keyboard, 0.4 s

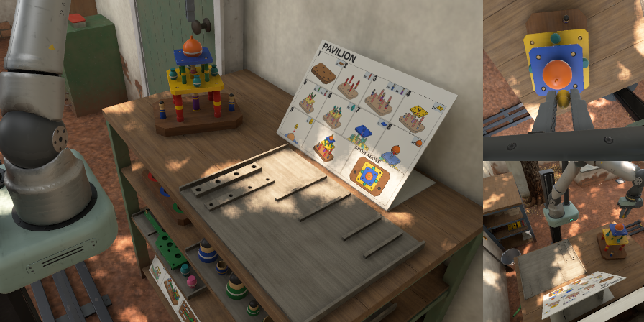R -140 342 1151, 0 100 -1, 23 -1 -97, 17. Base. Camera 1533, 0 59 81, 100 0 0

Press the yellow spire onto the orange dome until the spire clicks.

> a4 f18 w11 x17
